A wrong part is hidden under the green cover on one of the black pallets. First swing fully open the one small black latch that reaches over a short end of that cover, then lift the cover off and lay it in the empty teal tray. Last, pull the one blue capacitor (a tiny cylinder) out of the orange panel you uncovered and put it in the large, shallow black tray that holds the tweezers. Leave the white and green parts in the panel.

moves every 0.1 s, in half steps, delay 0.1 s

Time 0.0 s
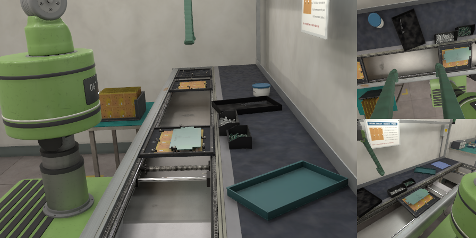C516 R510538672500600500491500400140e441408624

hold
R500504500
R500516500e500516500
R500532500e500534500
R500546500e500544500
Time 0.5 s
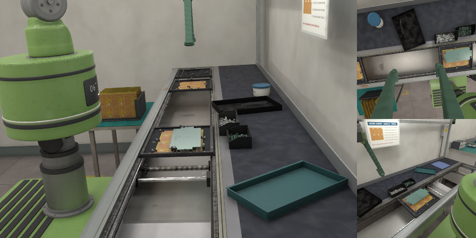C516 R510540672500600500491500400140e442409624

R500552500e504546502
R500548500e502544502
R500542500e500542500
R500540500e500542500
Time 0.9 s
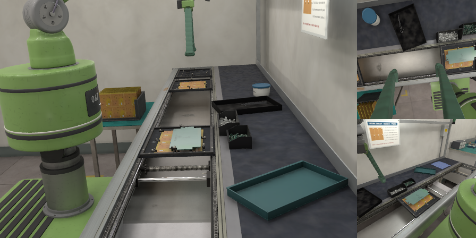C516 R510551672500600500491500400140e442419624

R500542500e500542500
R500542500e500542500
R500538500e498540500
R500526500e496536498
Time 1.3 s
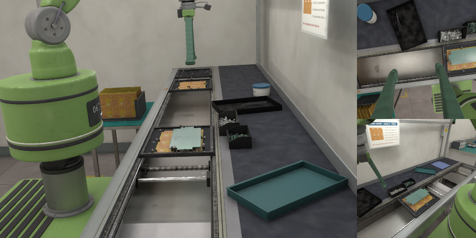C516 R510561672500600500491500400140e442429624

hold
hold
hold
R500504500
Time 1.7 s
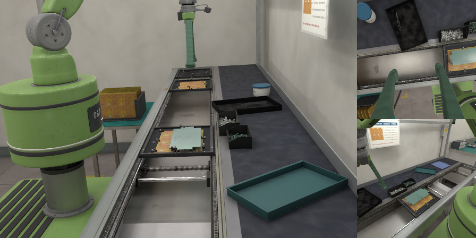C516 R510562672500600500491500400140e441433624

hold
R500502498500500500460
R499506488500500500460
R498512476498500500460
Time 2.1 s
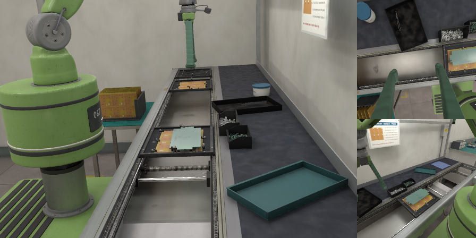C516 R510563672500600500491500400140e441433624

R497520458496500500500
R494528441494500502460
R493534427494500502460
R493538421492500499460
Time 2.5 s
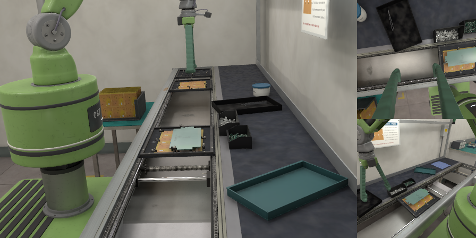C516 R509568662499600498491498400118e442432621

R494540419492500499460
R494540417492500501460
R494538415492500501460
R492538417492500499460
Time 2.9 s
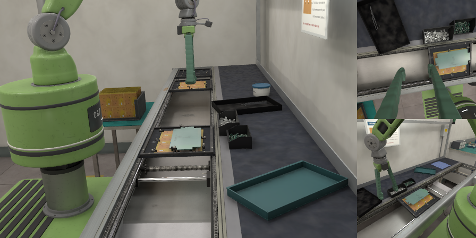C516 R508576646499600493491493401086e444431616

R491538421492500499460
R493540421492500499460
R495542421492500501460
R497546426492500501460
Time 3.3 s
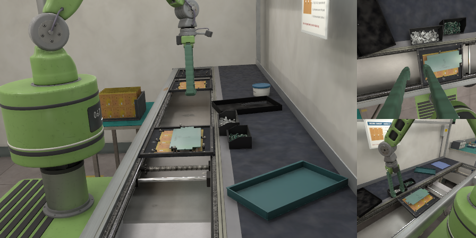C516 R506585626499599488491488401046e447432611

R498548436492500499460
R496548444494500500500
R495548454496500500500
R499546462
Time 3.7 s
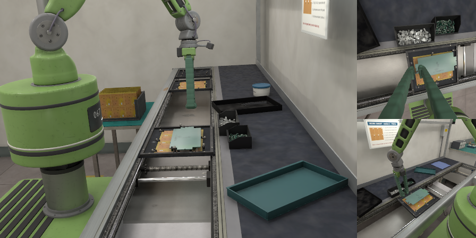C516 R505595613498599484491484402014e453436608

R500538474
R499526484
R498512494
hold
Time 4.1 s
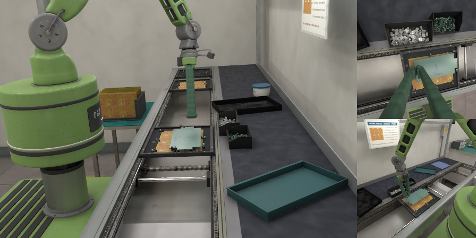C516 R505603607498599483491483402000e458440606

R500500500
hold
hold
hold
R500512498
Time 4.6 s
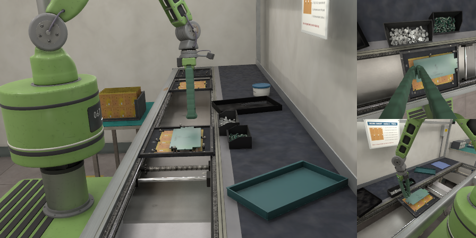C516 R505603607498599483491483402000e458440606

R498526498
R496536498
R494538496
R488528497
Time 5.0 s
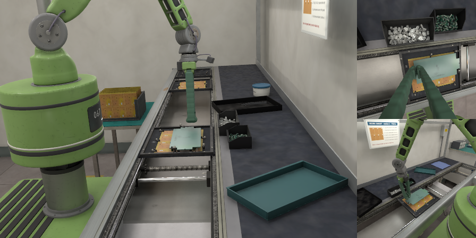C516 R505608606498599483491483402000e461443607

R478514498
R472504498500506498500
R470500494500514496500
R472502496500522496500
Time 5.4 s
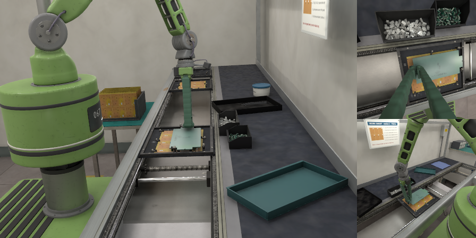C516 R502612606498599483490483402000e461444608

R474500498498528496500
R478500500498532496500
R480500503500534494500
R480500505500534494500
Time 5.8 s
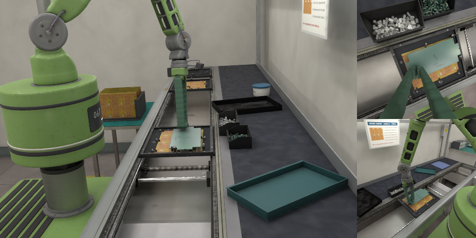C516 R495612605499599483469483406000e460442608

R482498505498534494500
R481500507498534496500
R483500509500536496500
R485500511500536494500
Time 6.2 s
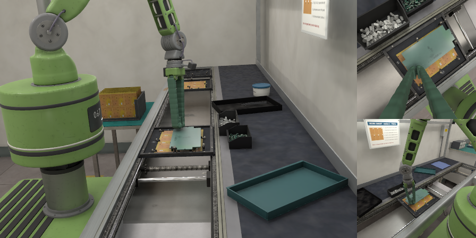C516 R491612606499599483448485416000e458441609

R487500511500534494500
R487500513500534494500
R491500511498534494500
R493500514498532494500
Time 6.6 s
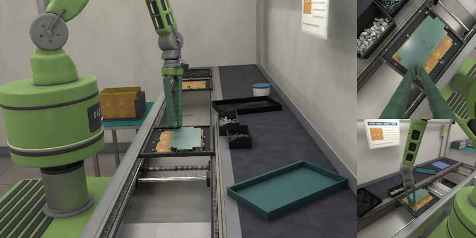C516 R488612609499599483427488433000e457440611

R495500514500530496500
R497500508500518498500
hold
hold
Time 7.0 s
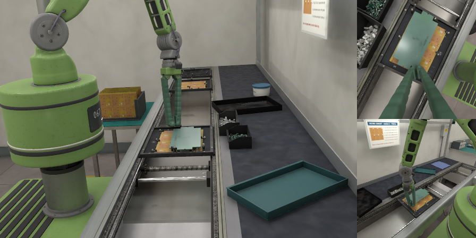C516 R486612611499598483413490452000e456440613

hold
R500488496504506498500
R501472490506514498540
R503470480506518498540
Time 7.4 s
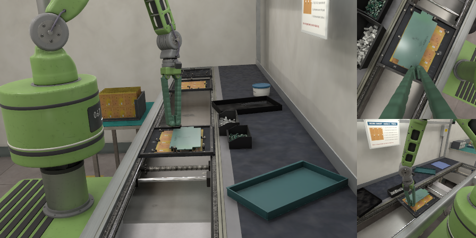C516 R486611611499599483412491453000e455439612

R506478474504518498540
R508488472504516498540
R510496471504514498540
R510502471502512500540
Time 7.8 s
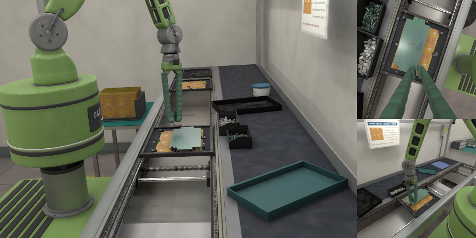C516 R487606606499599488406495466009e453435605

R512502473502512500540
R510500473502514498540
R510500473504514498540
R510502473504512498540
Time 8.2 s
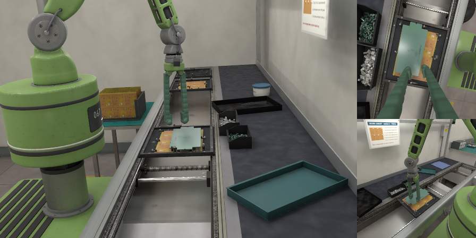C516 R489606600498600491403496476044e455435600

R512502473502512498540
R510502473502512498540
R512502471502512498540
R512502471504514498540
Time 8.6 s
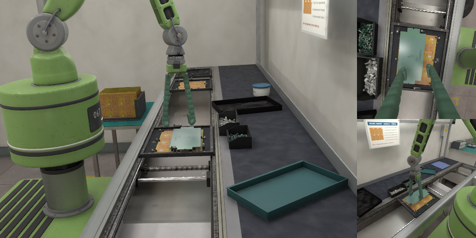C516 R492606594498600494401497485080e456435594

R510502473504514498540
R510502473502512498534
R512502473502512498500
R512502473502514498500
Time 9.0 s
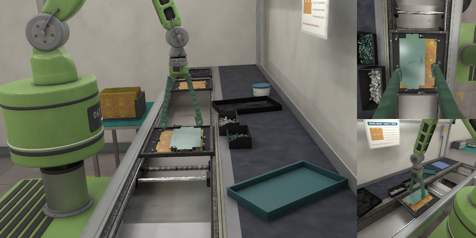C516 R494607588499600497400499495116e457436588

R512502471502514498500
R512500473504512498500
R510500475502510498500
R505500484
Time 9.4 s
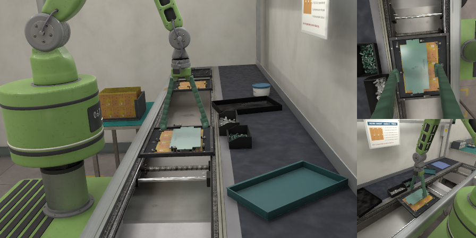C516 R497607582500600500400500505132e458436583

hold
R500500500500500500500
hold
hold
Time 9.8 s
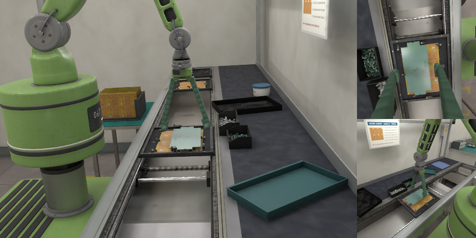C516 R497607580500600500400500507132e458436581

hold
R496516500
R494532498
R496536496
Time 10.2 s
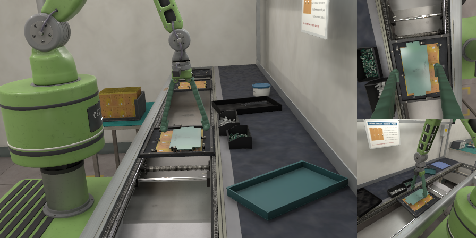C516 R497609580500600500400500507132e459437581

R498532498
R498528498
R500526498
R502516498
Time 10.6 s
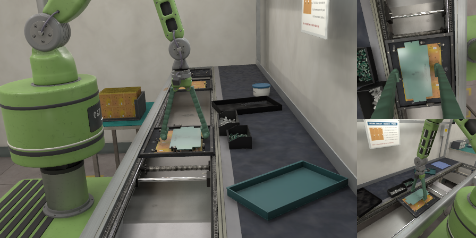C516 R496616579500600500400500507132e464442581

R500504500
hold
R500500500500502500468
hold
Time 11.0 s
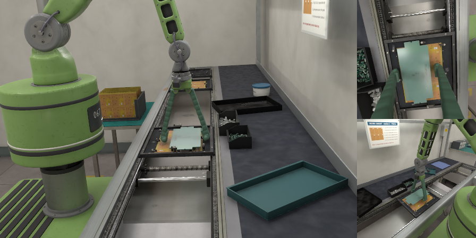C516 R497618579500600500400500507132e465444581

R500500500500500500500
hold
hold
hold
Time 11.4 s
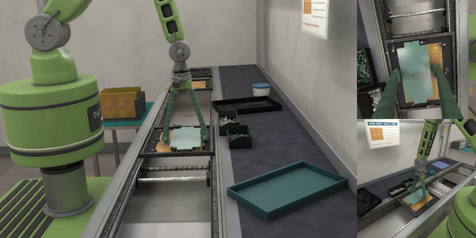C516 R497618579500600500400500508119e465444580

hold
hold
hold
hold
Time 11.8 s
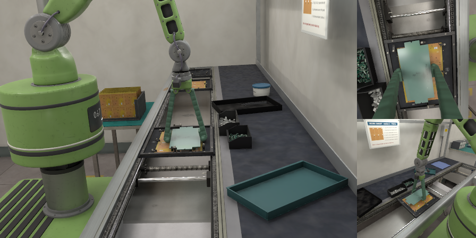C516 R497618579500600500400500508109e465444581

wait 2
R498490500
R498476500
R500462500
R502454500
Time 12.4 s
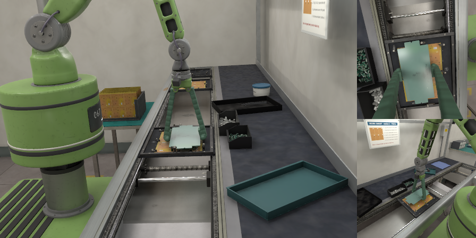C516 R496615579500600500400500508109e464442580

R500442500
R498434500
R498444500
R500464500
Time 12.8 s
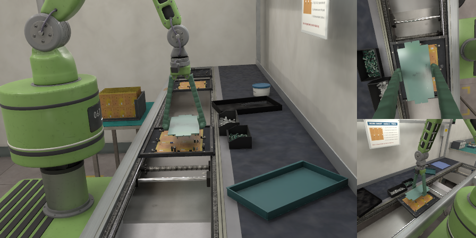C516 R496603579501600500400501508109e455433581

R500482500
hold
hold
hold
